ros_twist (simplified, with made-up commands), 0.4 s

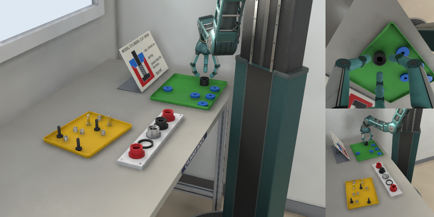R -170 -377 880, 0 0 -100, 72 70 0, 50, tips 0 -33 152, 29 17 153, -29 17 152. Base. Camera 1043 892 1576, -55 -71 -45, -79 61 1

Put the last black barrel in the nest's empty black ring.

twist: {linear: {x: 0.001, y: 0.000, z: -0.058}, angular: {x: 0.00, y: 0.00, z: 0.00}}
gripper: {position: 0.050}
thumb: {thumb_x: 0.000, thumb_y: 0.000, thumb_z: 0.000}
index: {index_x: 0.000, index_y: 0.000, index_z: 0.000}
middle: {middle_x: 0.000, middle_y: 0.000, middle_z: 0.000}
cmd_vel: {linear: {x: 0.000, y: 0.000}, angular: {z: 0.000}}
